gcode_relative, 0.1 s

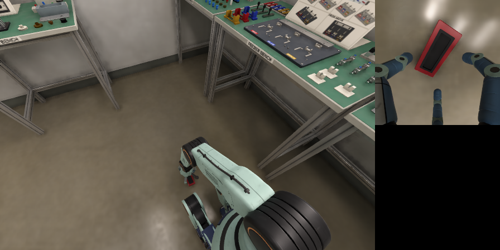R 388 23 60, 0 0 -100, 8 100 0, 100, tips 0 -58 146, 50 29 147, -50 29 147. Base. Head -28 56. Camera 87 177 1244, 49 -26 -83, -47 -88 0

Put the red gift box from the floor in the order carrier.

G91 G1 X-2.4 Y0.1 Z-3.1 A0.0 B0.0 C0.0 S99.6
